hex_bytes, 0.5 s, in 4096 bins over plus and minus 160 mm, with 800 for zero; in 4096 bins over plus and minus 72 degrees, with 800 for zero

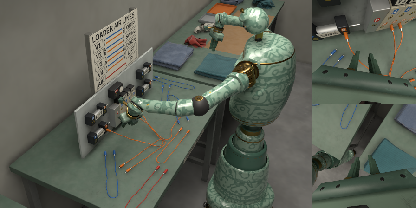R 396 1010 2135, -20 98 -7, -32 0 95, 26. L -143 1095 1400, -30 86 42, 81 0 59, 26. Base. Camera 1234, 1 57 82, 100 -1 0

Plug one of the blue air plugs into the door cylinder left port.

800800800800800800C46787B357CC6696C3B93C2E800800800
